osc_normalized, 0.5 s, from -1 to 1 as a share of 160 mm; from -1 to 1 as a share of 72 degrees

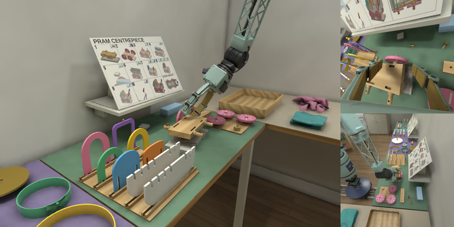R 841 -132 98, 38 55 -74, 16 -83 -53, 112. Base. Camera 302 731 462, 57 -75 -34, -80 -61 0

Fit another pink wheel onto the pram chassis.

[-0.186, -0.718, -0.009, -0.146, -0.117, 0.260, -0.27, 0.000, 0.000, 0.000]
